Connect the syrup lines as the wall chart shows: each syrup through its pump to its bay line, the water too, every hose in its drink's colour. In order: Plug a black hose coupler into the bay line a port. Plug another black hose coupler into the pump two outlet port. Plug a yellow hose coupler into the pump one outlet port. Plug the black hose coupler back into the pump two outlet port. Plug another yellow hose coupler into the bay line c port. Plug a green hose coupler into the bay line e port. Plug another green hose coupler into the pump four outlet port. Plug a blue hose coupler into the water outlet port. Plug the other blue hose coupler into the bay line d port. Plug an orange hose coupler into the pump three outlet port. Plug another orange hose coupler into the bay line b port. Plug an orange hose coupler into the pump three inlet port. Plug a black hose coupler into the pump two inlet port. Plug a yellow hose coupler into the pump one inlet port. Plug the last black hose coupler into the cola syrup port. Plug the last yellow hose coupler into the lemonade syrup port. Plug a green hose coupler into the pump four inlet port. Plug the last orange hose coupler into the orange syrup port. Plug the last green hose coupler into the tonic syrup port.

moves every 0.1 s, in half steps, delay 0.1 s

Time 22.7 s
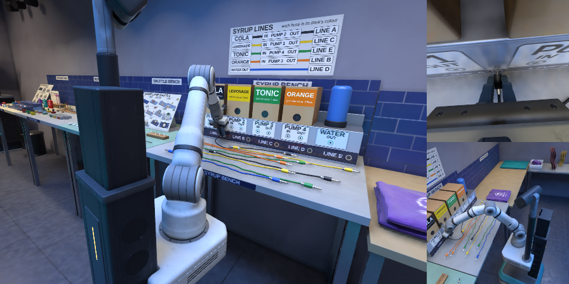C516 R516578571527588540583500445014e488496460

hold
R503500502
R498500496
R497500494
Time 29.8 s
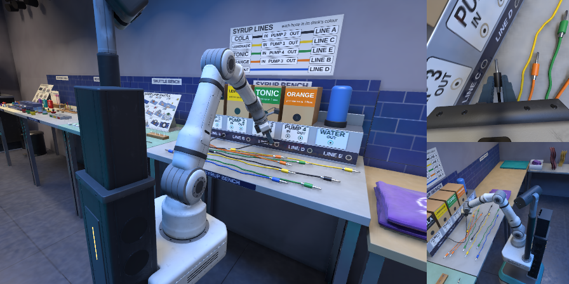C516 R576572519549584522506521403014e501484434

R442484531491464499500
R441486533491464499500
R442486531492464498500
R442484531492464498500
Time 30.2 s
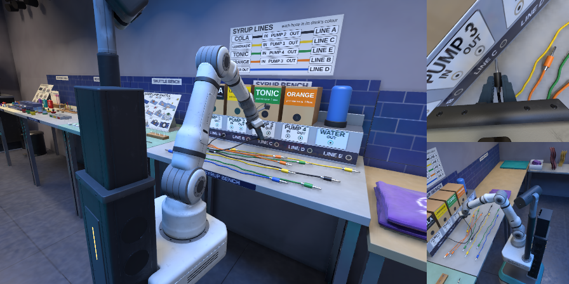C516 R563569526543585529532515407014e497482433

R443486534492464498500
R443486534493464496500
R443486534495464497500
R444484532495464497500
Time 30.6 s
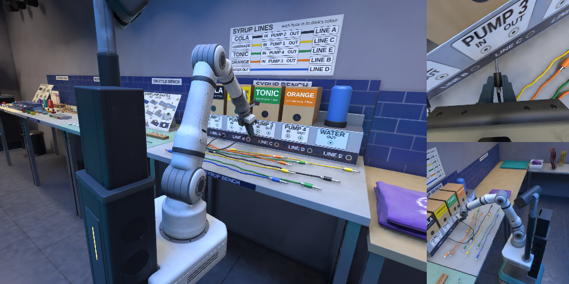C516 R551566533537586535556509418014e494482433

R447484536494464494500
R449484540494466494500
R457488542494468494500
R466492538496472495500
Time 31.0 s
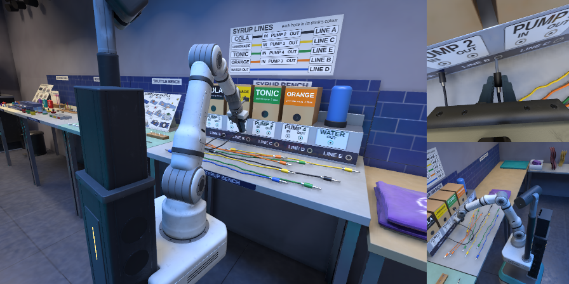C516 R540562541531586540576503435014e492482435

R478504526497480498500
R486514515500490500500
R493514508500496500500
hold
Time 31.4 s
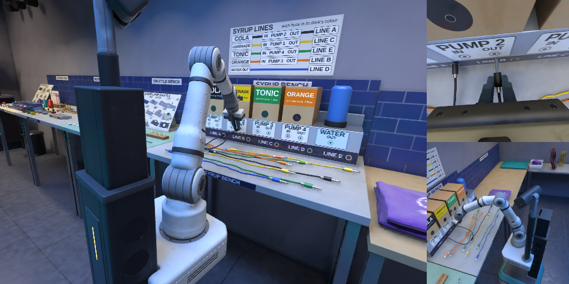C516 R536564546527586542583500445014e492483438

hold
hold
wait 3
R507496509
R513494517
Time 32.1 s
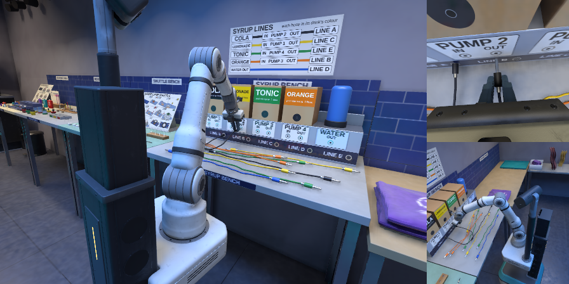C516 R535564546527587542584500445014e492483438

R516496521
R515498522
R518498525
R519502527501500498500
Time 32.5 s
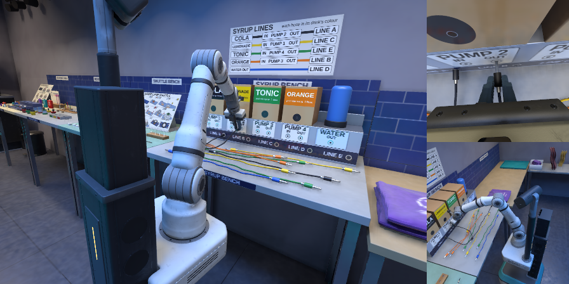C516 R539563551527587542584500445014e494486443

R521502528
R521500528
R517500522
R508500510
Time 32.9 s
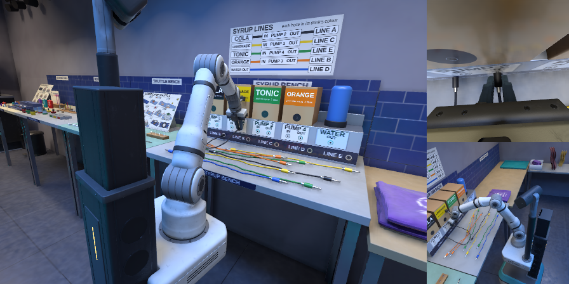C516 R541564555527588540584500445014e496488446

R505498503
R499498497
R499498495
hold
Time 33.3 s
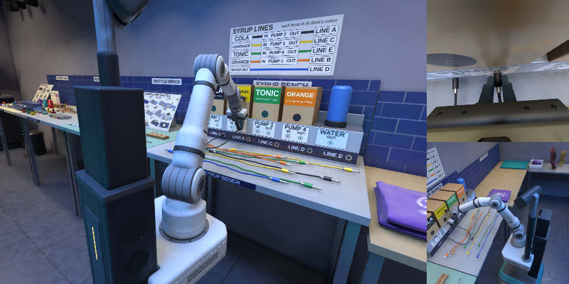C516 R541564555528587542584500445014e496487445

hold
hold
R499498495500500500514
R499498495500500500509
hold
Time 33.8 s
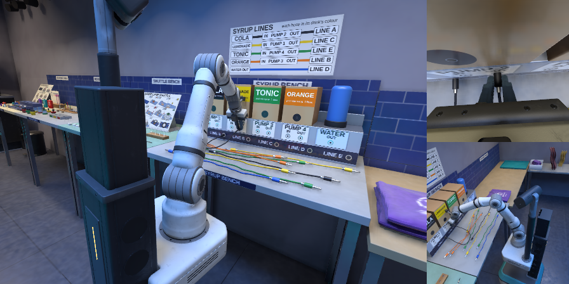C516 R541564555528586543584500445019e495487445

hold
R500490500
R498476499500496500500
R497468494500488500500
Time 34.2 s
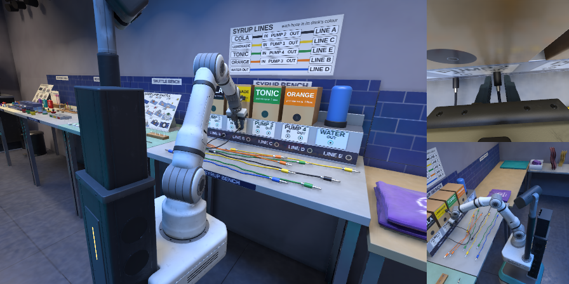C516 R541562554528586542584500446023e495487444

R495472488500478500500
R494484483499470502500
R491490481499464502500
R489494480500462500500
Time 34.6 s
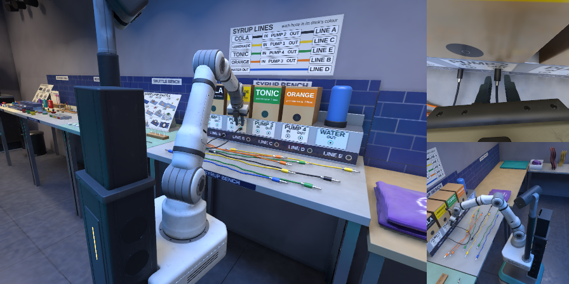C516 R539557551517586547594500465023e496485439

R490498478500462500500
R490498478500462500500
R490500478500462500500
R490500478500460500500
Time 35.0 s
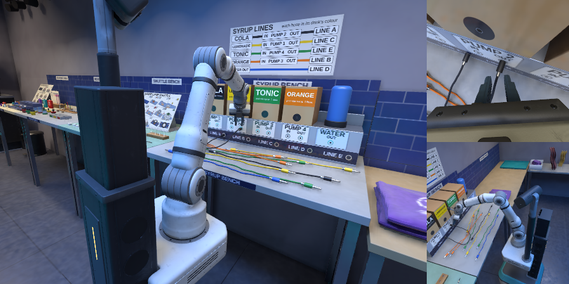C516 R537557546504586550600500492023e496483435

R490500478500460500500
R490500478500462500500
R491500476500462500500
R491500476500462500500
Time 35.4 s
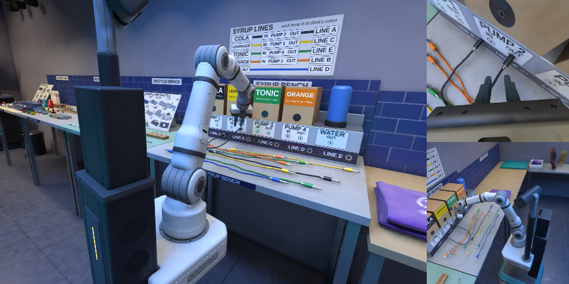C516 R535557541490586550598500521023e498483433

R491500476500462500500
R491500476497462501500
R491500476497462501500
R491502476500462500500
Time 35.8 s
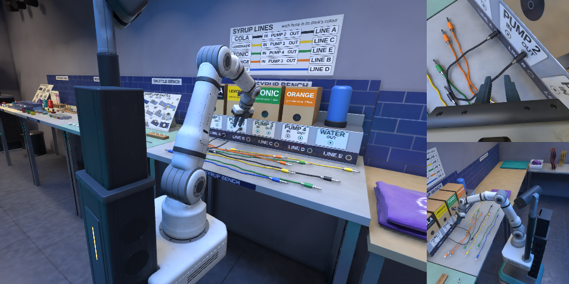C516 R533557536476586544588500547023e500483433

R489502475500460500500
R492502474500462500500
R494502475500462500500
R492504474500462500500
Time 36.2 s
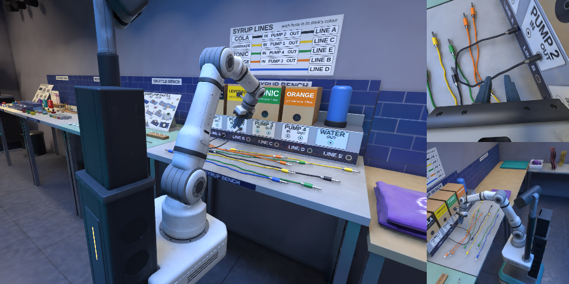C516 R532557531465586536571500570023e503484434

R492504474499462502500
R493506473499462502500
R493510473500462500500
R493522473498462499500
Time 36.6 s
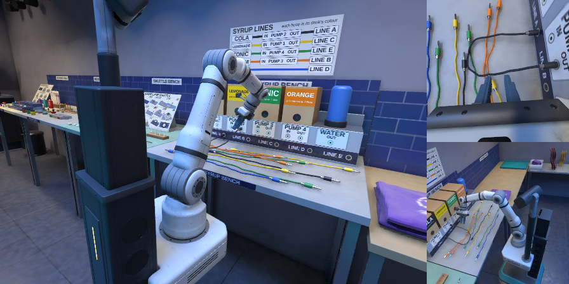C516 R530559525456586525549500587023e505485436

R492534474498462499500
R493552480500470500500
R497570489500482500500
R500570496
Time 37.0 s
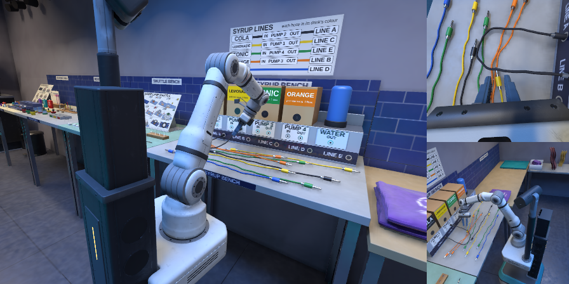C516 R529569521452586515529500596023e508488440

R501556498
R500532500
R500512500
hold
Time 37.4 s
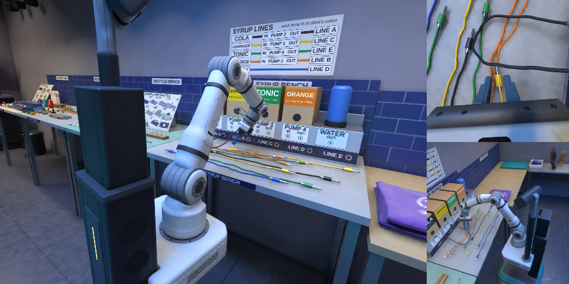C516 R529577521452586514528500596023e509490442

hold
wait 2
R499500502496498502500
R499502502492496502500
R500504504486496504500
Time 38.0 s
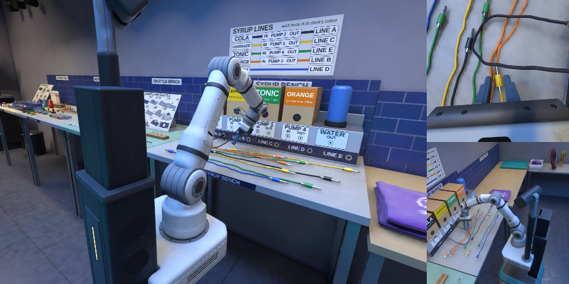C516 R529577521451586513528501596023e509490442

R499504506481494505500
R500508507478492506500
R498514508478492506500
R497522501485494503500
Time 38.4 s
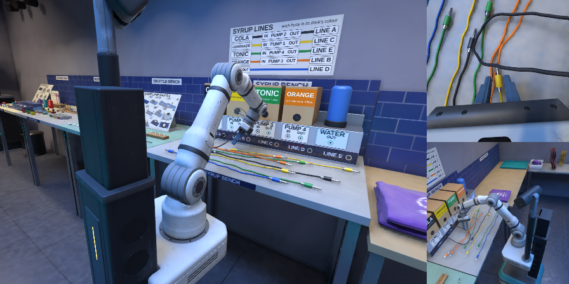C516 R529579523448585498522516596023e513496451

R498532496492498502500
R499532495
R499526495497500501500
hold
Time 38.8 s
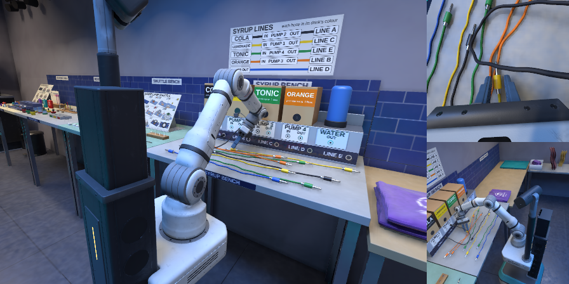C516 R528585522446584492521522595023e514499454

R499504497
R500500500503500499477
hold
R500500500500500500500
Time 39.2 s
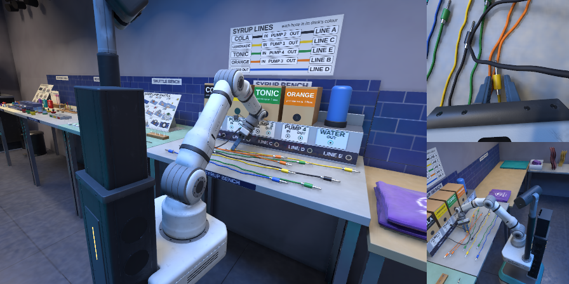C516 R528586522447584492520522595018e514499454

hold
hold
hold
R500484500
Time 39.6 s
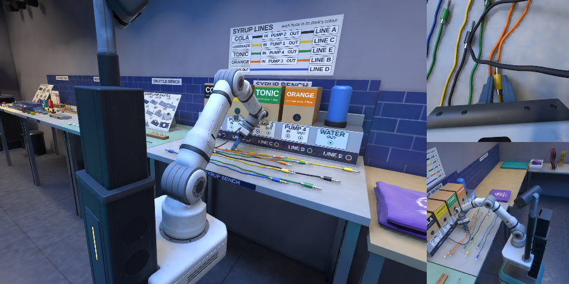C516 R528586522447584492520522595014e514499454

R500464500
R500438500
R498420499
R497406501500502500500
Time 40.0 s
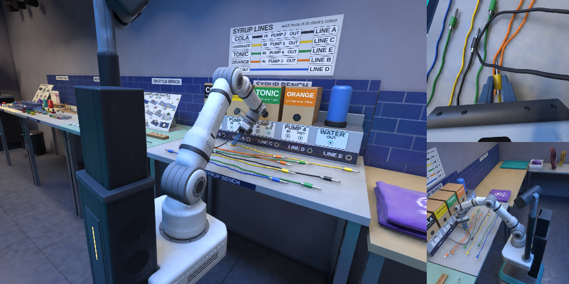C516 R528577522447584492520522595014e513497452

R494402506500508500500
R487422518502520501500
R479450527503530499500
R476472532504536500500
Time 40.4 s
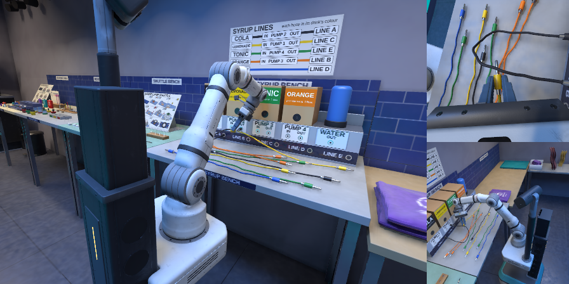C516 R526559524446584498530521593014e510493448

R476484532505538499500
R478492534504538498500
R479496536504536498500
R482498536504536498500
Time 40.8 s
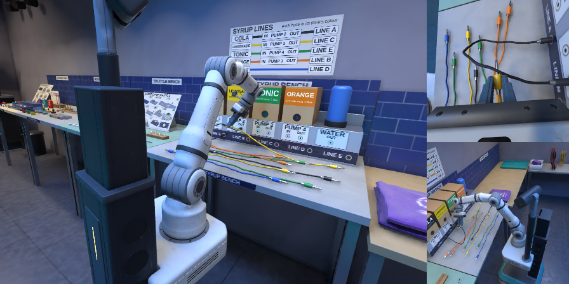C516 R521556531449585514555519582014e506489444

R480498535504538498500
R480500535505538496500
R482502536505536496500
R483502534504536498500
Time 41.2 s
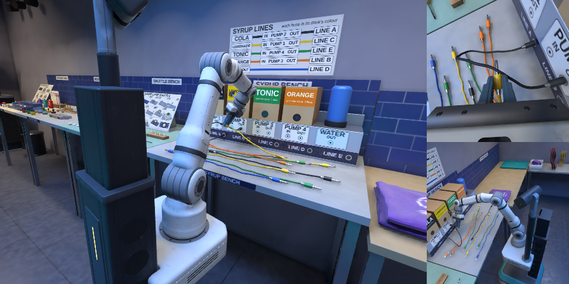C516 R517556540459586531577515562014e500486440

R483502534504536498500
R481502533503536495500
R483502534503536495500
R483504534502538497500
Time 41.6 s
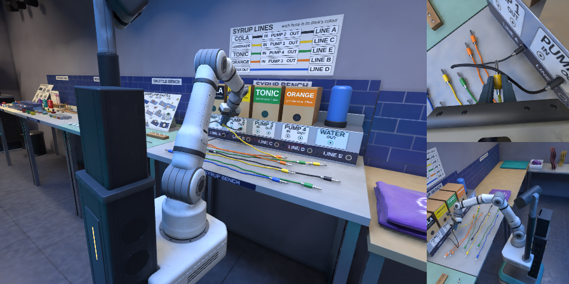C516 R513557547471586542591512539014e496484438

R483502534502538497500
R482504531500536496500
R482504531500536496500
R484506532500536496500
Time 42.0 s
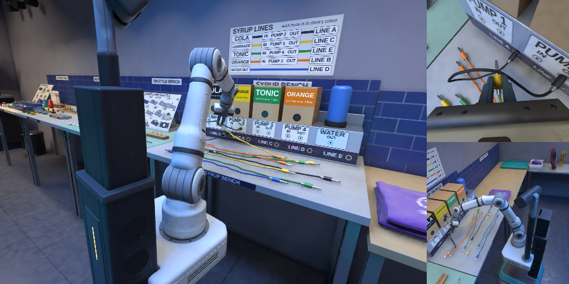C516 R509558554486586548599509513014e491484439

R484504532500536496500
R485504530500538496500
R483504529500538496500
R483504529500536496500
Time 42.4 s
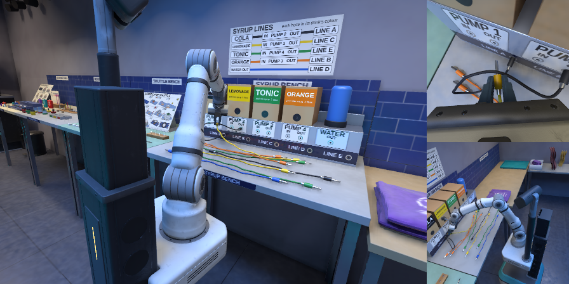C516 R506559560503587550599505485014e488485442

R483504529500536496500
R483504529500538496500
R483502529499538497500
R486506524499534497500
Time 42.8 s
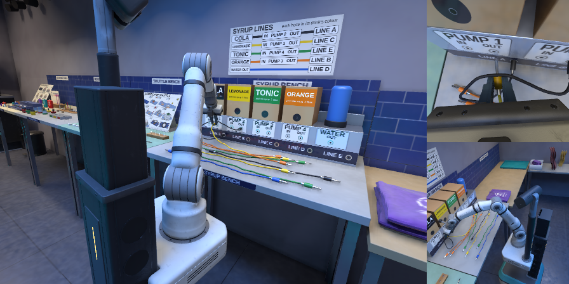C516 R502560567519587546591502459014e484488449

R488508521499528497500
R489514515499520497500
R495520509498512499500
R498514503
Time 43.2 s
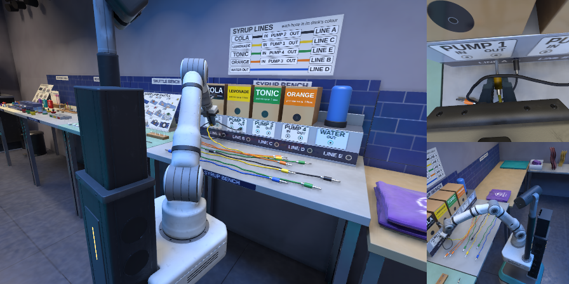C516 R500563570527587542584500445014e481491454

hold
hold
hold
R507500509
R515500518
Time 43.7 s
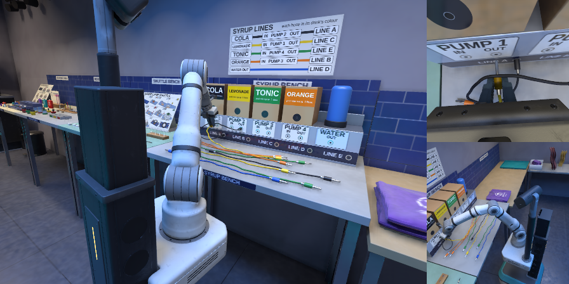C516 R500564570527587542584500445014e481492455

R516502523
R514500524
R515500525
R520498530503500499500
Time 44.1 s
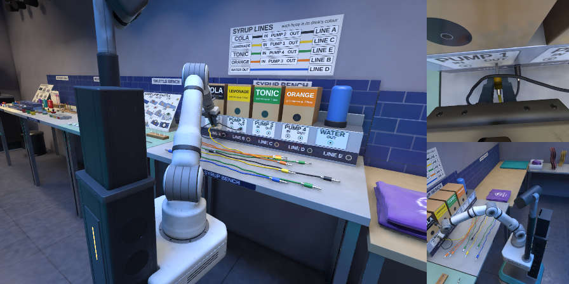C516 R504564575527587541584500445014e483495460

R521500528
R519500527
R516500523
R509500512
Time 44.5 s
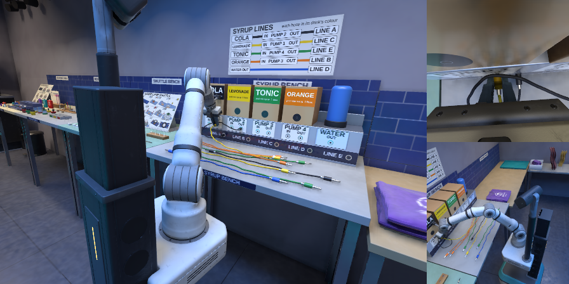C516 R506564579527587541584500445014e484498464

R502498501
R498498496
R497498494
hold
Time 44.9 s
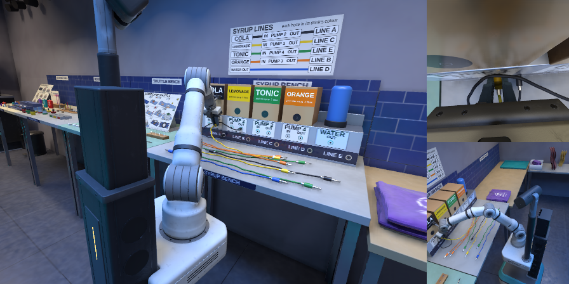C516 R506564579527586542584501445014e484497462

hold
R497496494498500499514
R497496494498500499508
hold
hold
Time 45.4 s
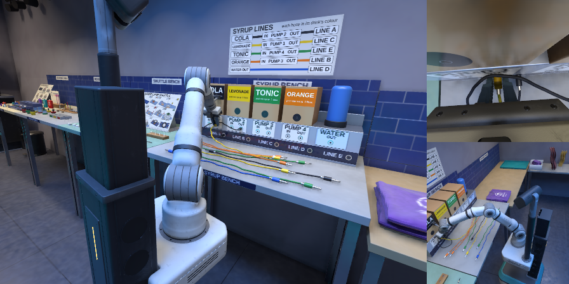C516 R506564578528586542584500445026e484497462

R499500502
R500484500500502500500
R505468491500504500494
R517466466500512500500
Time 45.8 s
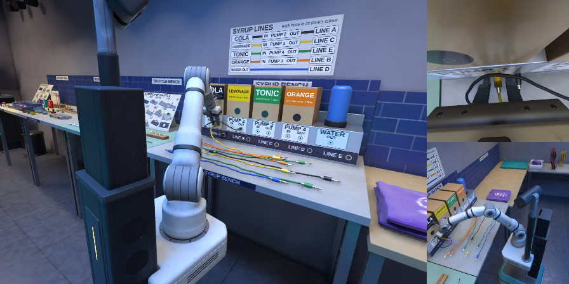C516 R506562578528586542583500444024e484496461

R534474439502520501500
R551486421500528500500
R567494414500536500500
R575500416499538502500
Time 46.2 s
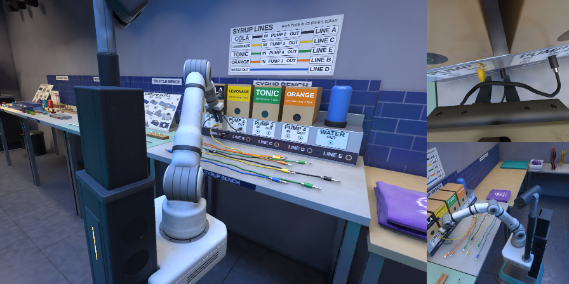C516 R514557565534586537573500432022e485489450

R576500417499538502500
R576500417498538499500
R576500417498538499500
R576502417500538500500
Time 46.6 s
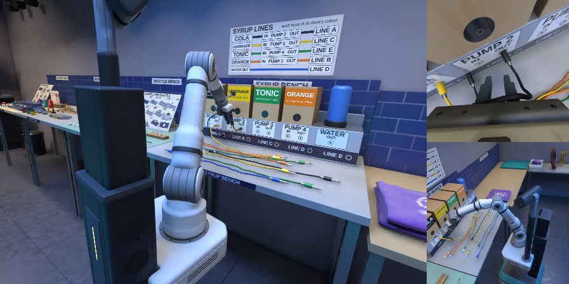C516 R531557547543587526551501414022e488485442

R577504420500538500500
R575510419498538499500
R576514414498540499500
R575520407498538499503
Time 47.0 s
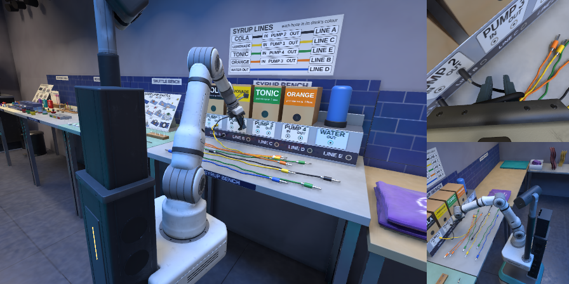C516 R547560532548587514525501403019e492483437

R577522399496538500500
R583524391494538499500
R502494489502500501500
R491486495500490500500
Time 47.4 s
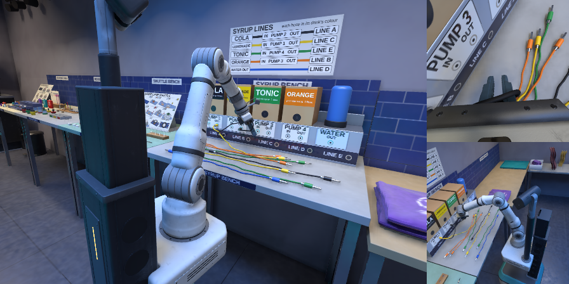C516 R557565523550587503501503400015e495484437

hold
hold
hold
hold
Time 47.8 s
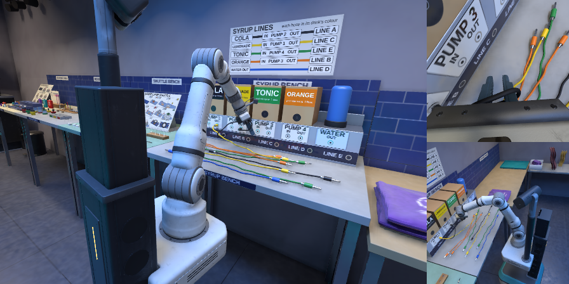C516 R555565525550586505503504400017e494484438

R509494477
R508494479
R507494481
R507492481
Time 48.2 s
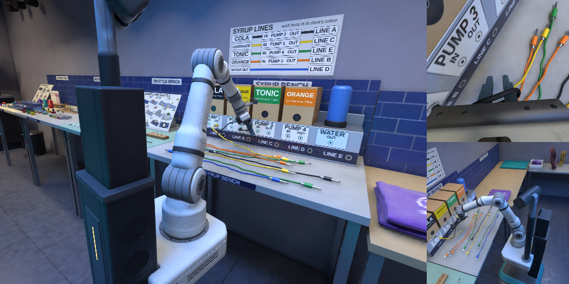C516 R555565525550586505503504400018e494484438

R507494483
hold
R506494482
R505494484
